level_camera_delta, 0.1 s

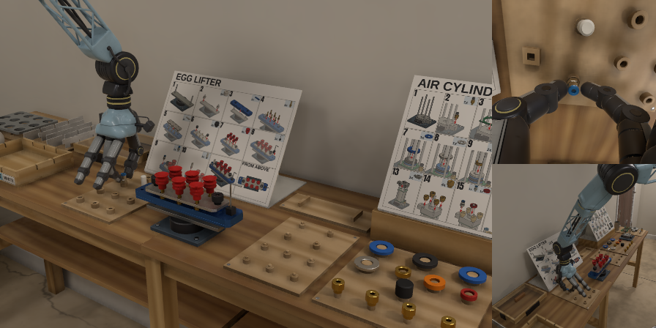R -326 555 1367, -2 100 -5, -49 -5 -87, 16, tips 0 -20 176, 30 124 158, 0 19 178, -30 124 157. Base. Camera 1381, 0 36 93, 100 1 0

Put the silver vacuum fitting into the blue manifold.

R500500500500500500492t500504500i500501500m500497501r500501499 B500500500
